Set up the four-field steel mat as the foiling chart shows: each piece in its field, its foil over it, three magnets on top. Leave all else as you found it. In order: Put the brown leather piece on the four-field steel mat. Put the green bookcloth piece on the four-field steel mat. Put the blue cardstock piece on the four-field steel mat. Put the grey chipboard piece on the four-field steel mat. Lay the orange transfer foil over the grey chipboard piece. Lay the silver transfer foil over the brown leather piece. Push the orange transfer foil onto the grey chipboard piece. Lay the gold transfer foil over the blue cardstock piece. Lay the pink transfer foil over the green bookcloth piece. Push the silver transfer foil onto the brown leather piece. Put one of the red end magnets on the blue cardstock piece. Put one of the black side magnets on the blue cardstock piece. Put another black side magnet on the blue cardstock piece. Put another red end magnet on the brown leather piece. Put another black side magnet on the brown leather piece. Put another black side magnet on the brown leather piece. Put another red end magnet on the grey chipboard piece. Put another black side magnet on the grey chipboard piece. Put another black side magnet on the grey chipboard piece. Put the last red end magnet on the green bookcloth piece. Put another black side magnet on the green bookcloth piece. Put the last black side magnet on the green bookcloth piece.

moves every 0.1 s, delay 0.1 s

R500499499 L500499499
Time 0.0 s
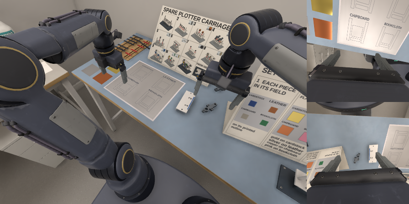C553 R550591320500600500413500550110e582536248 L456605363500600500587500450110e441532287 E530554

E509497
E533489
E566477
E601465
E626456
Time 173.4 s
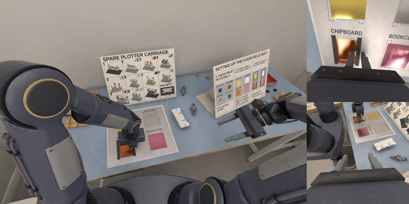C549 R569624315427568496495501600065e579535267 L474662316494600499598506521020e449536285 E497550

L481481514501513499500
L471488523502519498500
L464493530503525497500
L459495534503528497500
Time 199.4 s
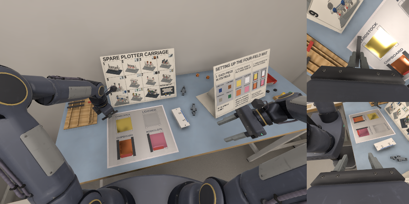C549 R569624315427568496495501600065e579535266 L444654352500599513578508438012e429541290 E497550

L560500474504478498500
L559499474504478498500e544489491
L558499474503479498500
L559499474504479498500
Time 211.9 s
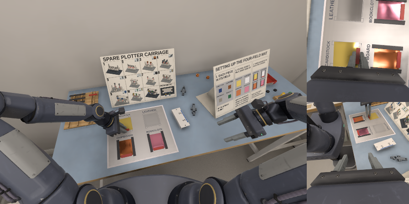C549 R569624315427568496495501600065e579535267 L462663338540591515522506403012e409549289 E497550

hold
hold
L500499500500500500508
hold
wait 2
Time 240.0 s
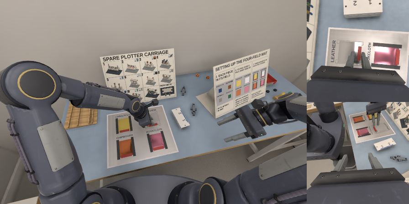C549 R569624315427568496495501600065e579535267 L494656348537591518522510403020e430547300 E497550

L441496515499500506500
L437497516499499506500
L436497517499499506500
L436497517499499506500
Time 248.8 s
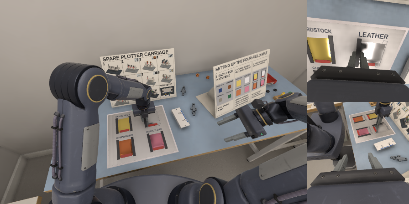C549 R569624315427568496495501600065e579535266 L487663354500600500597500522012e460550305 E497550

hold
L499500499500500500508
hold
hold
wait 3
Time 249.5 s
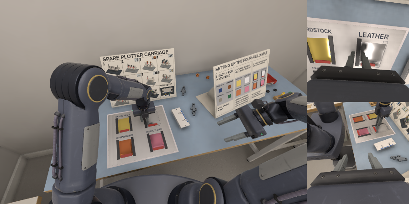C549 R569624315427568496495501600065e579535266 L487664354500600500597500522020e460550305 E497550

L498493499500501500500
L496483499
L487478500501504501500
L472482500501510501500
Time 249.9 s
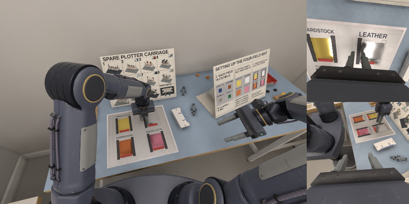C549 R569624315427568496495501600065e579535266 L485658354500600500598500520020e457548302 E497550

L456488501501515502500
L444493503501519502500
L438496503502521503500
L435497503502523503500
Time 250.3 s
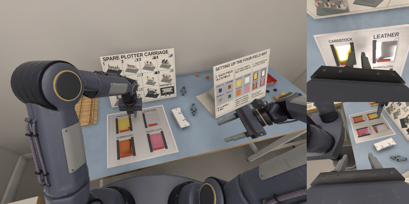C549 R569624315427568496495501600065e579535266 L465655355497600503600503495020e444545299 E497550

L435497503502523503500
L436497505502523503500
L436497508502523504500
L438497513502523504500
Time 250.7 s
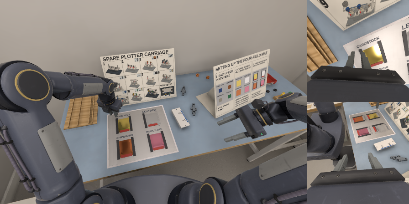C549 R569624315427568496495501600065e579535266 L439654358495600507593507463020e430544295 E497550

L438497519502523503500
L441497524502524503500
L443496528502524503500
L446496533502523504500
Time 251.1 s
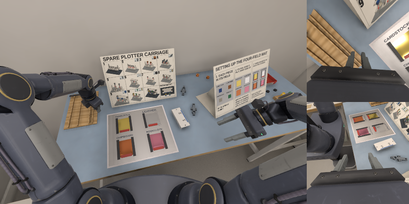C549 R569624315427568496495501600065e579535266 L417653366494599511578512438020e421548296 E497550

L449497537502523504500
L453497539502523503500
L452496540503523503500
L452496541503522503500
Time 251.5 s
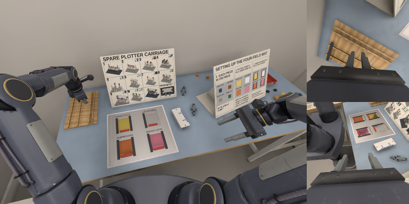C549 R569624315427568496495501600065e579535266 L394652383494599516550517415020e409561304 E497550

L454498539503521503500
L458500537502520503500
L468505528502515503500
L481512517501509502500
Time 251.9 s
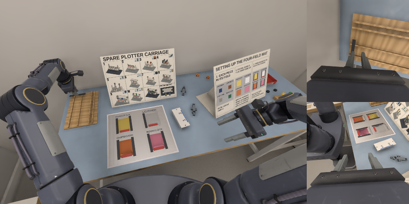C549 R569624315427568496495501600065e579535266 L377652398495598519524520405020e404580313 E497550

L493512508
L498507503
L500502501501500500500
hold
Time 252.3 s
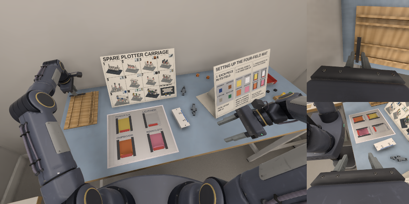C549 R569624315427568496495501600065e579535266 L375656401496598520521520404020e404585316 E497550

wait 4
L501499499
hold
hold
L501499499
hold
hold
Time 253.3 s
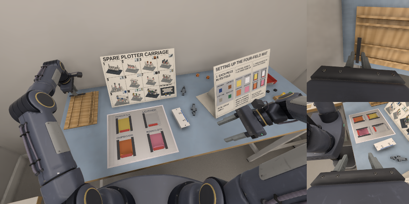C549 R569624315427568496495501600065e579535266 L375656401496598520521521405020e404585316 E497550

L500505499
L500512500
L500514501
L499510501
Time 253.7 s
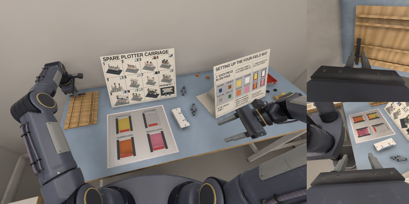C549 R569624315427568496495501600065e579535266 L375660401496598520521521404020e404587317 E497550

L499505500
L500502499
hold
hold
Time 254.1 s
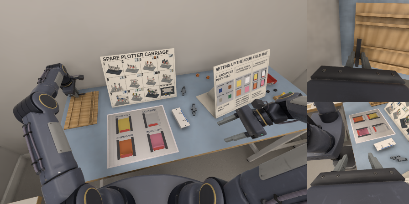C549 R569624315427568496495501600065e579535266 L375662401496598520521521405020e403588317 E497550

hold
L500499499500500500490
hold
hold
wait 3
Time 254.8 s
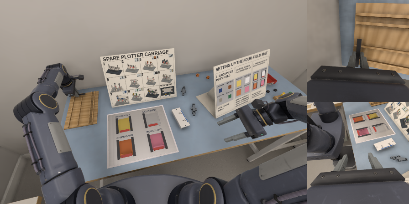C549 R569624315427568496495501600065e579535266 L375662401496598520521521405012e403588317 E497550

L502495497
L504486494500499500497
L512481486500496500500
L523485477500491500500
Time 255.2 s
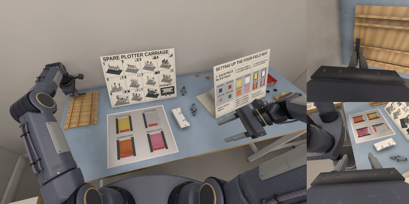C549 R569624315427568496495501600065e579535266 L377658399495598520524521405008e404582314 E497550

L534492468500487500500
L526496476500490500500
L511498489
hold
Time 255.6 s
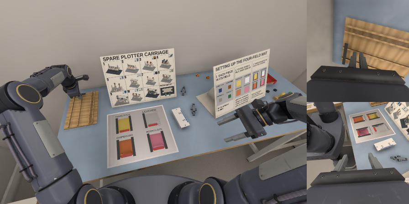C549 R569624315427568496495501600065e579535266 L386655391492598520535521409008e406568308 E497550

hold
hold
L493499505499503500512
L486500512498506499500
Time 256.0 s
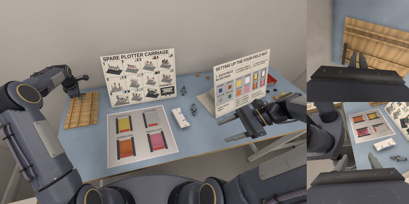C549 R569624315427568496495501600065e579535266 L385655391493598519534520408008e406570309 E497550

L481502517497507499500
L480502518497508499500
L482501515497507499500
L485500511498506500500
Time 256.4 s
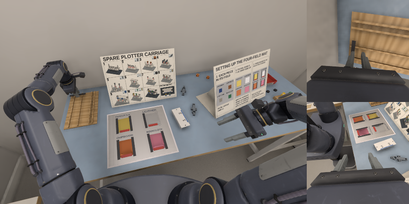C549 R569624315427568496495501600065e579535266 L378656398496599516525516405020e405580314 E497550

L492500506499504500500
L497499502
L499499500
hold
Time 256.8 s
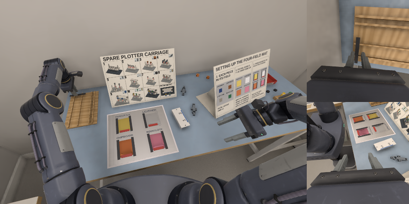C549 R569624315427568496495501600065e579535266 L375656400497599514521514403020e406591319 E497550

hold
hold
L500505501
L499511503
L499514503
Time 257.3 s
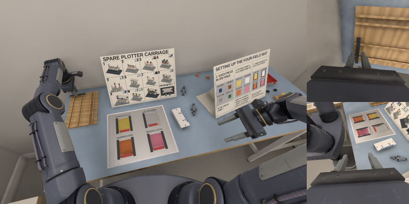C549 R569624315427568496495501600065e579535266 L375658401497599514521514403020e406592320 E497550

L499510501
L500505500
L500502499
hold
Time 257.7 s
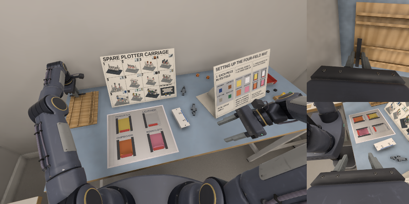C549 R569624315427568496495501600065e579535266 L375662402497599514521514403020e406597321 E497550

hold
hold
L501499499500500500489
hold
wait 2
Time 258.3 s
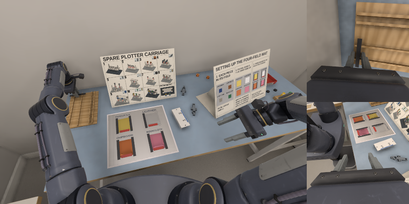C549 R569624315427568496495501600065e579535266 L375662402497599514521514403020e406597321 E497550

hold
hold
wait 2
L501494497
L504485494500499500500
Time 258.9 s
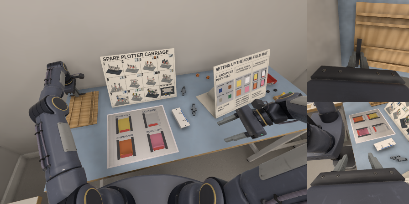C549 R569624315427568496495501600065e579535266 L375662402497599514521514403012e406596321 E497550

L510481488500496500500
L519486481500492500500
L526493475500490500500
L534496469500487500500
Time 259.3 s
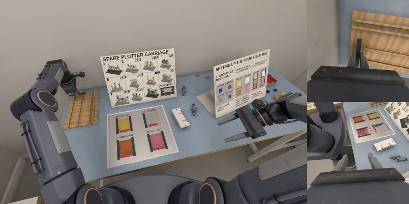C549 R569624315427568496495501600065e579535266 L382656395496599514530514406012e406579314 E497550

L540497463500484500500
L547498457500481499500
L549499455499481499500
L551499454499480499500
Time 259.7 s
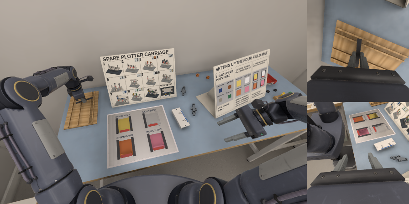C549 R569624315427568496495501600065e579535266 L399656379493599513553515416012e412559304 E497550

L551499454499480499500
L551499457499480499500
L553499460499480500500
L557499466499479500500
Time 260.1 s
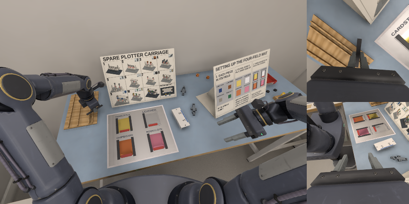C549 R569624315427568496495501600065e579535266 L418655364490599510572514432012e419549297 E497550

L560499473500478499500
L563499481499478499500
L564499488499479500500
L565499496499479500500
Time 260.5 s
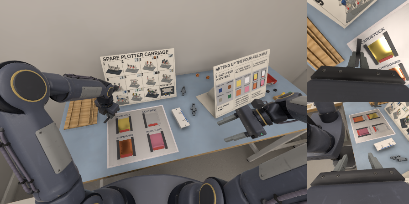C549 R569624315427568496495501600065e579535267 L446655354487599506591514460012e437543296 E497550

L566498501500479499500
L566498504500480499500
L566499505500480499500
L567499505500480499500
